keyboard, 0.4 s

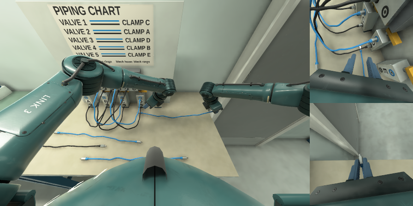R 364 475 410, 55 83 11, 18 1 -98, 11. L -45 441 426, -50 82 29, 52 1 85, 33. Base. Head 0 45. Camera 563, 0 71 71, 100 0 0

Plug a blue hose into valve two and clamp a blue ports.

R> d48 r16 s25 e3 x11 L> d6 f47 w17 q3
